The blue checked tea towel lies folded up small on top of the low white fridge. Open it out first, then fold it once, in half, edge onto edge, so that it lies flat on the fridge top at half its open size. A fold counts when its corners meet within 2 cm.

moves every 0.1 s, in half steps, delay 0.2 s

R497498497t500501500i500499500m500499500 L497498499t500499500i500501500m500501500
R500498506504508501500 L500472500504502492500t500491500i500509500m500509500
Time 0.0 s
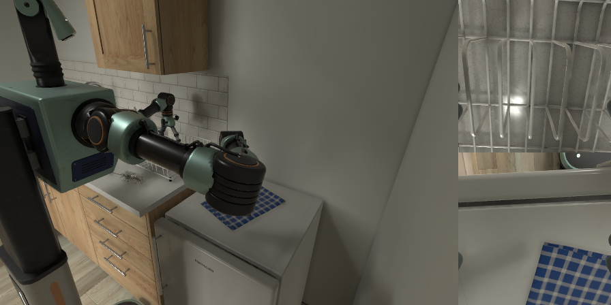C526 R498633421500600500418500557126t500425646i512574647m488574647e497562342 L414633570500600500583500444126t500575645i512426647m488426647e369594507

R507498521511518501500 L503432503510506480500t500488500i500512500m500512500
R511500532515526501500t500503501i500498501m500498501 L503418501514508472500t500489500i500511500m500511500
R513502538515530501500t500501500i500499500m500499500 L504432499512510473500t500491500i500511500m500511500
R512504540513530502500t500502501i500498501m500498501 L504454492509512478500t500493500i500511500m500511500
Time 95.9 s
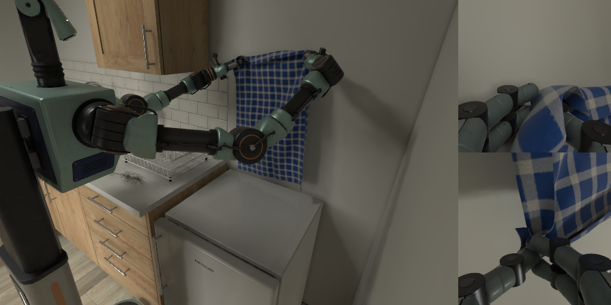C526 R574514486515487598401498515000t500494645i512504648m488504647e506567400 L512522552590462521519491402000t500506647i512495647m488494648e397565494

hold
hold
hold
hold
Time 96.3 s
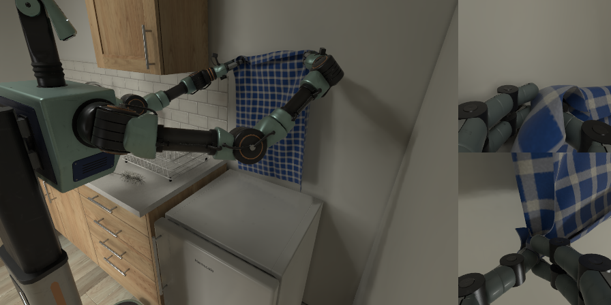C526 R574514486515487598401498515000t500494645i512504648m488504647e506567400 L512522552590462521519491402000t500506647i512495647m488494648e397565494

hold
hold
hold
hold
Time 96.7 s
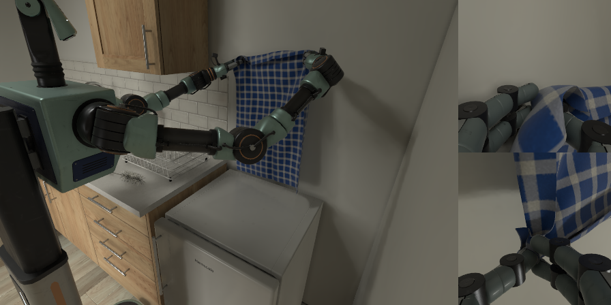C526 R574514486515487598401498515000t500494645i512504648m488504647e506567400 L512522552590462521519491402000t500506647i512495647m488494648e397565494

hold
hold
hold
hold
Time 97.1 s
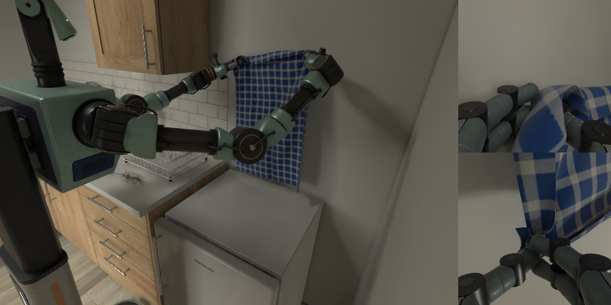C526 R574514486515487598401498515000t500494645i512504648m488504647e506567400 L512522552590462521519491402000t500506647i512495647m488494648e397565494

hold
hold
hold
hold
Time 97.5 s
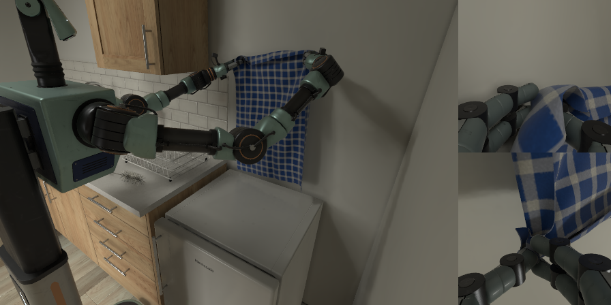C526 R574514486515487598401498515000t500494645i512504648m488504647e506567400 L512522552590462521519491402000t500506647i512495647m488494648e397565494

hold
hold
hold
hold
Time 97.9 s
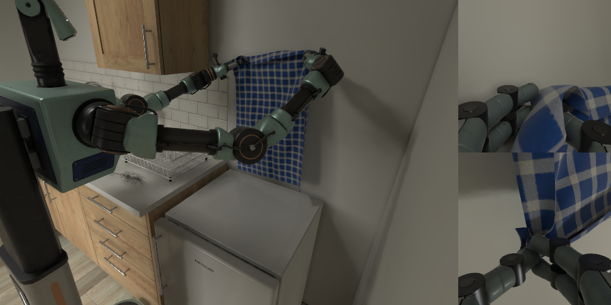C526 R574514486515487598401498515000t500494645i512504648m488504647e506567400 L512522552590462521519491402000t500506647i512495647m488494648e397565494

hold
hold
hold
hold
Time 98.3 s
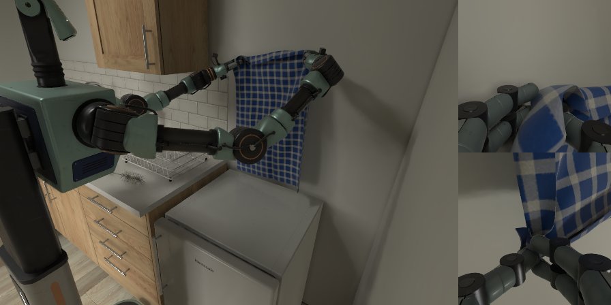C526 R574514486515487598401498515000t500494645i512504648m488504647e506567400 L512522552590462521519491402000t500506647i512495647m488494648e397565494

hold
hold
hold
hold
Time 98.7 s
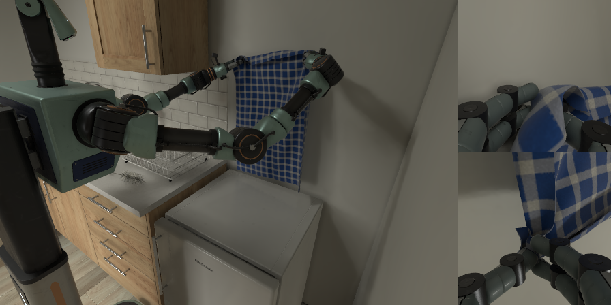C526 R574514486515487598401498515000t500494645i512504648m488504647e506567400 L512522552590462521519491402000t500506647i512495647m488494648e397565494

hold
hold
hold
hold
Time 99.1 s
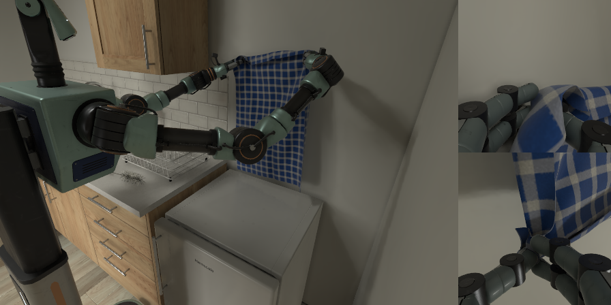C526 R574514486515487598401498515000t500494645i512504648m488504647e506567400 L512522552590462521519491402000t500506647i512495647m488494648e397565494

hold
hold
hold
hold
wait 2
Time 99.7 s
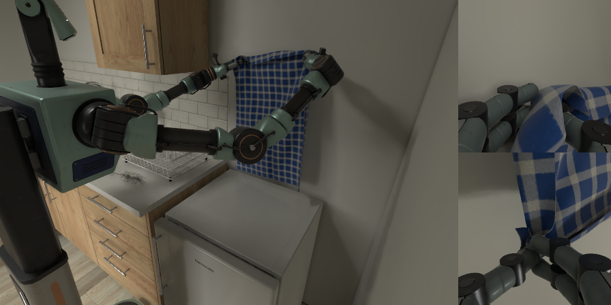C526 R574514486515487598401498515000t500494645i512504648m488504647e506567400 L512522552590462521519491402000t500506647i512495647m488494648e397565494

hold
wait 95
R487514462493494498500 L482514472504514501500
R476532430484486497500 L475532445510530503500
R473544414480482496500 L470546432511536507500
